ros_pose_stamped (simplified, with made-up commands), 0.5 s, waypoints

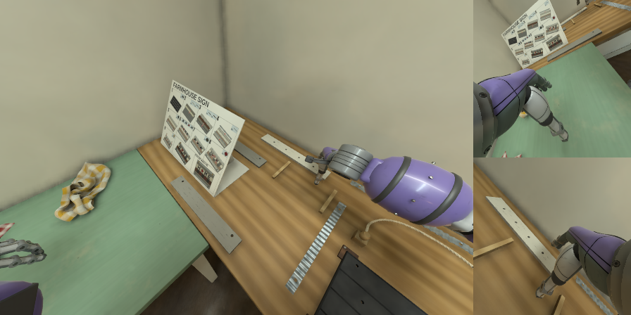R 535 -310 42, 13 -6 -99, 89 -43 14, 96, tips 16 -11 123, 23 102 126, 6 105 125, -10 40 66. L 191 458 108, 0 0 -100, -86 50 0, 96, tips 15 12 123, 21 -106 124, 4 -106 125, -13 -107 122. Base. Head 0 47. Camera 162 0 500, 69 0 -73, 0 -100 0
right_pose: {position: {x: 0.5347, y: -0.3104, z: 0.0419}, orientation: {x: 0.846, y: 0.529, z: 0.038, w: 0.060}}
right_gripper: {position: 0.0960}
right_thumb: {thumb_x: 0.0156, thumb_y: -0.0112, thumb_z: 0.1231}
right_index: {index_x: 0.0230, index_y: 0.1018, index_z: 0.1256}
right_middle: {middle_x: 0.0061, middle_y: 0.1053, middle_z: 0.1253}
right_ring: {ring_x: -0.0103, ring_y: 0.0400, ring_z: 0.0662}
left_pose: {position: {x: 0.1905, y: 0.4579, z: 0.1082}, orientation: {x: 0.498, y: -0.867, z: 0.000, w: 0.001}}
left_gripper: {position: 0.0960}
left_thumb: {thumb_x: 0.0150, thumb_y: 0.0120, thumb_z: 0.1231}
left_index: {index_x: 0.0211, index_y: -0.1057, index_z: 0.1242}
left_middle: {middle_x: 0.0040, middle_y: -0.1062, middle_z: 0.1253}
left_ring: {ring_x: -0.0125, ring_y: -0.1069, ring_z: 0.1215}
base: {forward: 0.0000, left: 0.0000, turn_left: 0.000}
head: {pan: 0.000, tilt: 0.816}

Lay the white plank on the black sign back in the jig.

right_pose: {position: {x: 0.6034, y: -0.2850, z: 0.0511}, orientation: {x: 0.893, y: 0.447, z: 0.021, w: 0.039}}
right_gripper: {position: 0.0717}
right_thumb: {thumb_x: 0.0149, thumb_y: 0.0048, thumb_z: 0.1242}
right_index: {index_x: 0.0237, index_y: 0.0895, index_z: 0.1253}
right_middle: {middle_x: 0.0060, middle_y: 0.0885, middle_z: 0.1253}
right_ring: {ring_x: -0.0103, ring_y: 0.0399, ring_z: 0.0658}
left_pose: {position: {x: 0.1905, y: 0.4579, z: 0.1081}, orientation: {x: 0.499, y: -0.867, z: 0.000, w: 0.003}}
base: {forward: 0.0001, left: 0.0000, turn_left: 0.000}
head: {pan: 0.000, tilt: 0.817}
